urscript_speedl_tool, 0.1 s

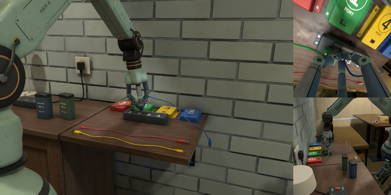R -22 294 977, 16 99 -1, 92 -15 -37, 4, tips 0 -9 146, 9 4 146, -9 5 146. Base. Camera 1159, 0 26 97, 100 -1 0

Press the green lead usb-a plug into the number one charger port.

speedl(in_tool([0.000, 0.000, 0.000, 0.00, 0.00, 0.00]), a=5)
rq_move(255)
set_thumb([0.000, 0.012, -0.002])
set_index([-0.018, -0.011, -0.009])
set_middle([0.017, -0.014, -0.010])
set_base([0.000, 0.000, 0.00])
